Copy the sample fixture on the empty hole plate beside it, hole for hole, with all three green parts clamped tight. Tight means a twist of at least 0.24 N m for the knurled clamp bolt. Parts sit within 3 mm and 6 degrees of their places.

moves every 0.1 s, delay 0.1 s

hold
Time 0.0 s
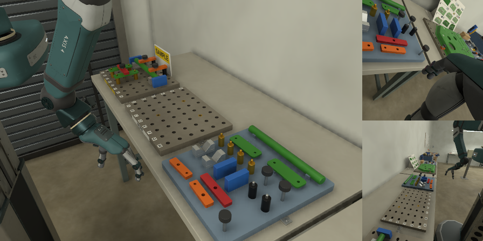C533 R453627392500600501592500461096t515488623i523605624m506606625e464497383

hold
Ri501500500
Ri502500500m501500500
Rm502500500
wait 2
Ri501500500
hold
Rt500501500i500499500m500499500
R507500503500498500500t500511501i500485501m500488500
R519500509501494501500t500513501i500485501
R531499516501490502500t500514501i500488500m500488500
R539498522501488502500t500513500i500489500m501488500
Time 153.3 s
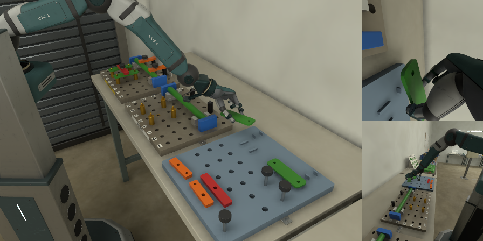C533 R542642473547575454570500571025t515520624i516573625m506545563e440534470

R500499500 B440496575
B438495579
B436495581
B434495582
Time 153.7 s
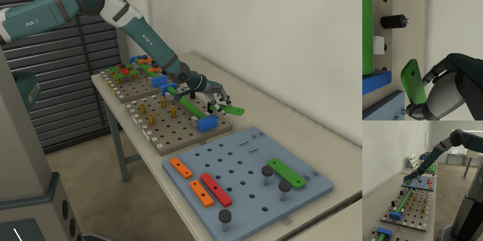C533 R534642488556575465553500585025t515520624i516573625m506545563e435534463

B432495584
B431494586
B431494587
B432494586
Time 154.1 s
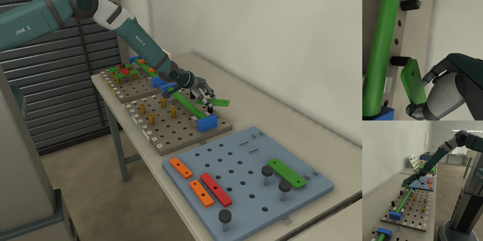C533 R519642504564575482527500596025t515520624i516573625m506545563e431534451

B432494584
B433494583
B434495581
B436495579
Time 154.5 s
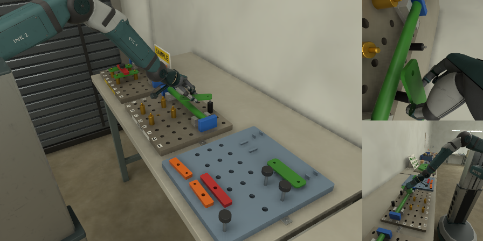C533 R505642513566575497505500600025t515520624i516573625m506545563e430534443

B439495576
B443495573
B446496568
B450496562
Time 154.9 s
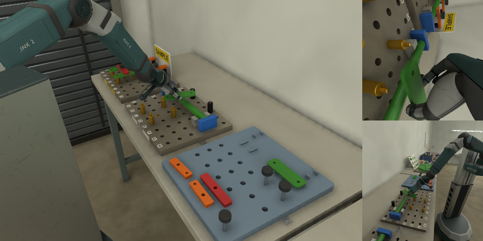C533 R488642519565575512482500598025t515520624i516573625m506545563e431534434

B453497557
B457497552
B463497545
R500499500 B468498539
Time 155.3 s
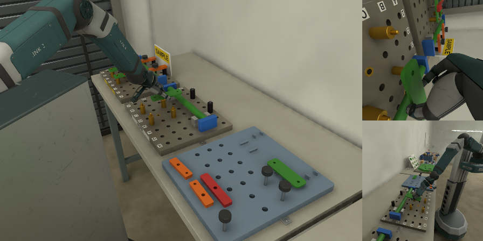C533 R475642520562575523465500594025t515520624i516573625m506545563e434534427

B473498530
B478499523
B484499516
R501500500 B490499510
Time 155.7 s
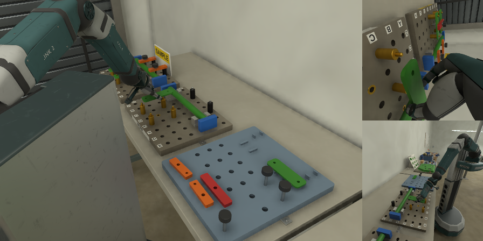C533 R466642520559575530455500589025t515520624i516573625m506545563e436534423

R500500500
hold
hold
hold
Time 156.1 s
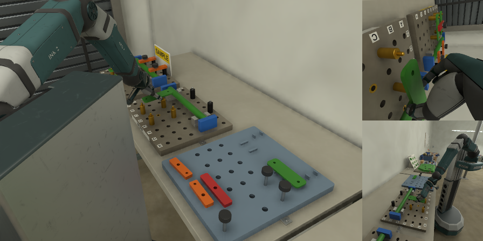C533 R467642520559575530454500589025t515520624i516573625m506545563e437534422

hold
hold
hold
hold
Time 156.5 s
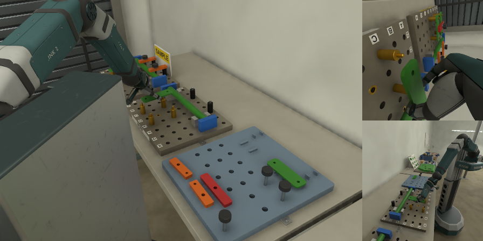C533 R466642520559575530454500589025t515520624i516573625m506545563e437534422

hold
R493500507499500501500
R487502514498499502500
R486505515497499503500
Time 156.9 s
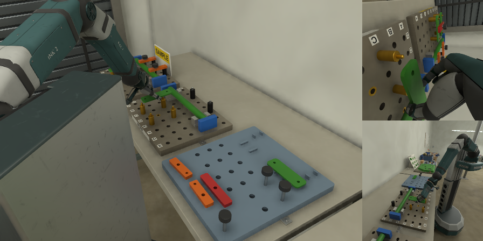C533 R464642522558576530454500589025t515520624i516573625m506545563e436536423

R489507511
R494509506
R496510502500500501500
R498507500
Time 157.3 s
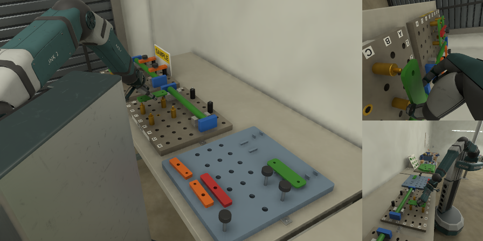C533 R461645526556578529453501588025t515520624i516573625m506545563e434540425

R499502500
hold
hold
R499500500
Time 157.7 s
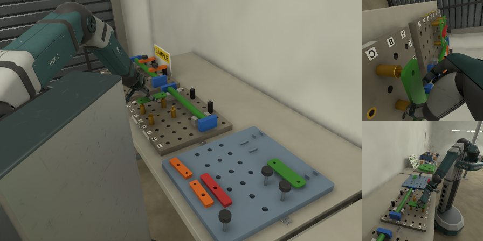C533 R460647526555578528453501588025t515520624i516573625m506545563e434542425

R499501500501500499500
R500504500
R500506500
R500506500500500500500
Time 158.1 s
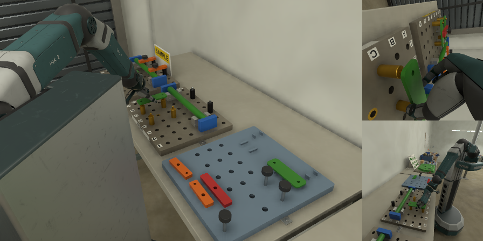C533 R460649526555578529453500588025t515520624i516573625m506545563e434544425

R500506500
R500506500
R499506499
R499504500
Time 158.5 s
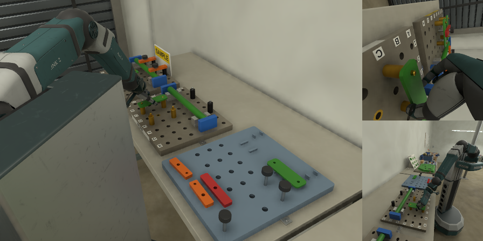C533 R460652526555578529453500588025t515520624i516573625m506545563e435546426

hold
hold
Rt500514497i501486497
Rt500505499i500495499
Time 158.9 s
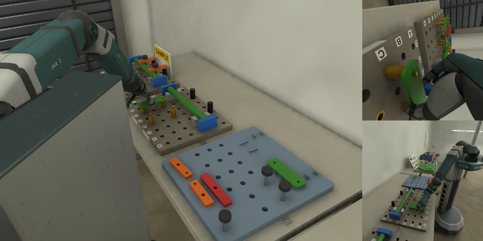C533 R460652526555578529453500588025t515520624i516573625m506545563e434547426

Rt500499500i500501500
Rt500497500i500503500
Rt500496500i500505500
Rt500491500i500509500m500499505
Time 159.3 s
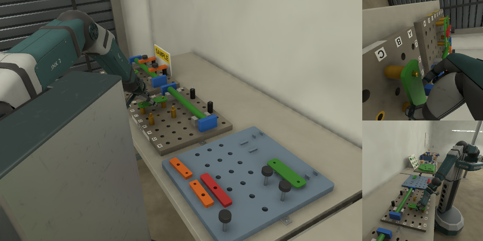C533 R460652526555578529453500588030t515516624i515576625m506545563e434547426

Rt500493500i500507500m500498507
Rt500496500m500498507
Rm500500506
Rm500500504
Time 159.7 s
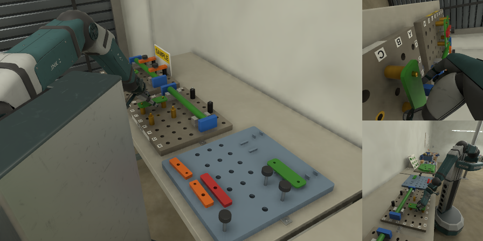C533 R460652526555578529453500588038t515510624i515583625m506543570e434547426

R500498499t500501500m500500503
R500490499
R500481500
R500476500
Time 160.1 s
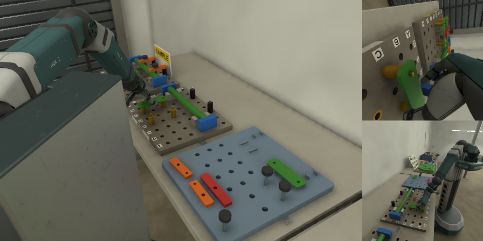C533 R460648526555578529453500588038t515510624i515583625m506543574e434543425

R500476500
R501484500
hold
hold
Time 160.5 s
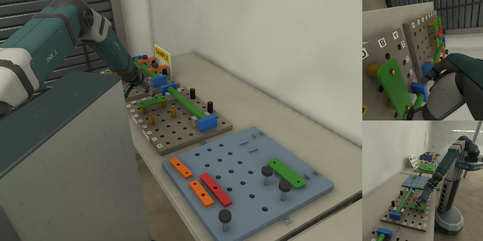C533 R460642526555578529453500588038t515510624i515583625m506543574e434538424

hold
hold
B500500499
B502500496
B506500491
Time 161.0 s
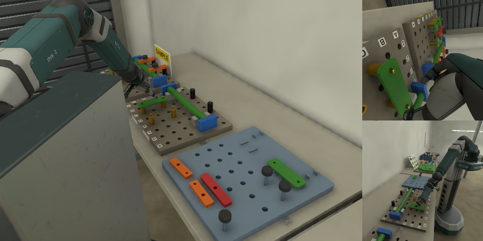C533 R460642526556578529453500588038t515510624i515583625m506543574e434538424

B511500485
B515500480
B520500475
R500500500 B524500469
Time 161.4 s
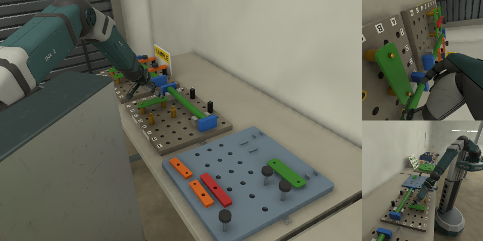C533 R468642526557578525459500591038t515510624i515583625m506543574e435538425

B528499464
R500500500 B532499458
B536499453
R500500500 B539499448
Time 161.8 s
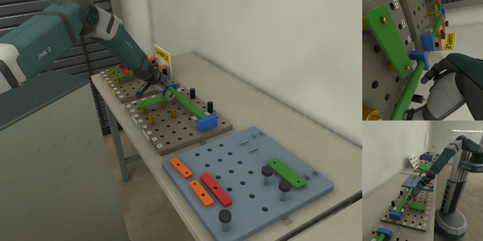C533 R482642524560578517472500596038t515510624i515583625m506543574e436538429

B543499441
R501500500 B546499435
B548498429
B550498424
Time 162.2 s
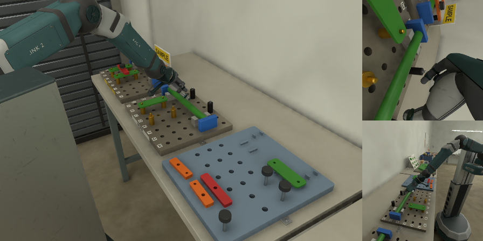C533 R500642520563578506490500600038t515510624i515583625m506543574e436538435

B552497421
B553497418
R501500499 B554497415
B555496414
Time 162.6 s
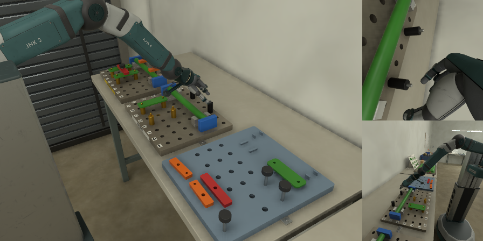C533 R521642509562578491514501599038t515510624i515583625m506543574e439538441

B556496411
B556496412
B556496413
B555496414
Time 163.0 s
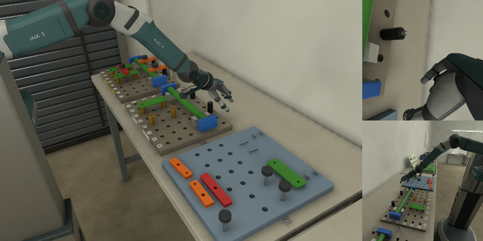C533 R540642491558578475539501592038t515510624i515583625m506543574e444538446

B554496416
B552496418
B550496421
B548496426
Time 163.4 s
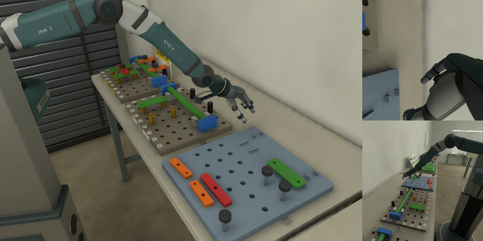C533 R554642470550578462560501580038t515510624i515583625m506543574e450538450

R500500500 B546497430
B543497435
B539497439
B536498445
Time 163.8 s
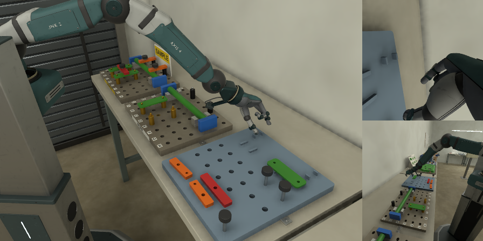C533 R561642451541578452575501566038t515510624i515583625m506543574e455538453

R500500500 B532498452
B528498457
R500500500 B524498463
B520499471
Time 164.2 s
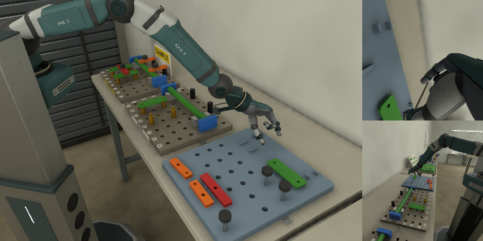C533 R564642437534578447584501555038t515510624i515583625m506543574e460538454

R500500500 B515499478
B511499484
R500500501 B506499489
R500500501
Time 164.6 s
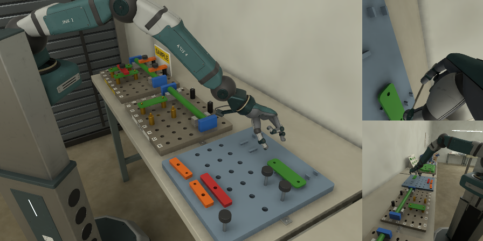C533 R565642432531578445587500550038t515510624i515583625m506543574e462538454

hold
hold
hold
hold
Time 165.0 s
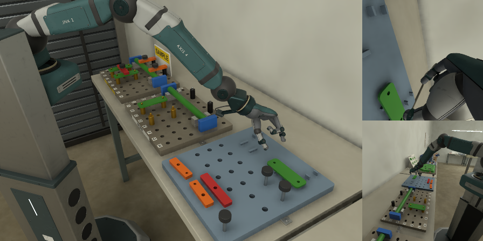C533 R565642431531578445587500549038t515510624i515583625m506543574e462538454

hold
hold
hold
hold
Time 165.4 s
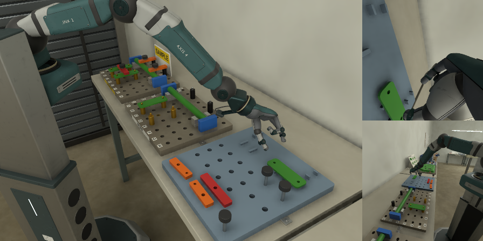C533 R565642431531578445587500549038t515510624i515583625m506543574e462538454

R505499490499501499500
R510500479498502499500
R512504474498502499500
R512510475498502499500
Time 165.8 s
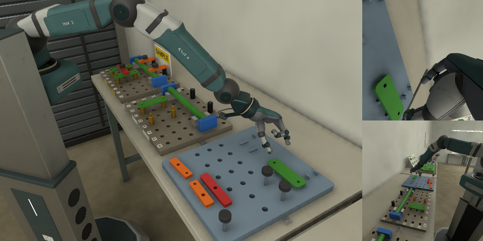C533 R568642425530577444588500548038t515510624i515583625m506543574e462540453

R510517481
R506525487499501499500
R503531492
R501533497499500499500
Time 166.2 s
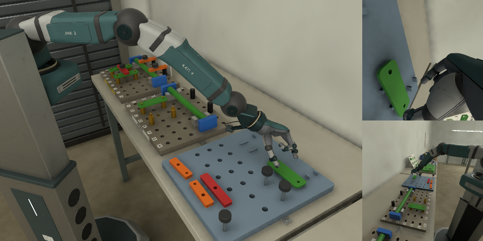C533 R571652418530576442589500546038t515510624i515583625m506543574e464556449

R500527500
R500519501
R500509501
hold
